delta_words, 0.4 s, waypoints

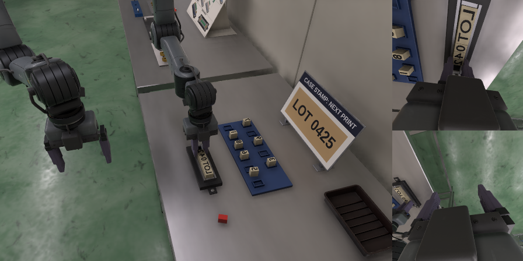R -259 505 460, 0 100 0, -97 0 -26, 94. L 11 667 652, 0 100 0, -96 0 -26, 23. Base. Camera 712, 0 67 74, 100 0 0

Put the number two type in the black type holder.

R right 0 L down 2 tipaway 0 open 11 B500500500
